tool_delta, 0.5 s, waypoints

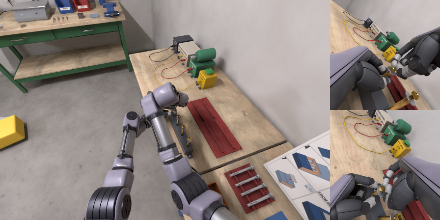R 50 561 457, 0 100 1, 52 -1 86, 0, tips 12 46 103, 21 52 108, 5 45 62, -12 43 56, -28 40 51. L 51 587 453, 99 15 2, 2 0 -100, 0, tips 15 -44 123, 21 -51 124, 5 -50 122, -12 -43 55, -28 -40 51. Base. Head -16 52. Camera 1457, 0 78 62, 100 0 0

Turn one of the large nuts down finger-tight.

R505493501501500499514t501476508i501511502m500498511r500497510l500497508 L498499490501499500500t505475488i499513494m500517487r500500500l500500500 B500500500
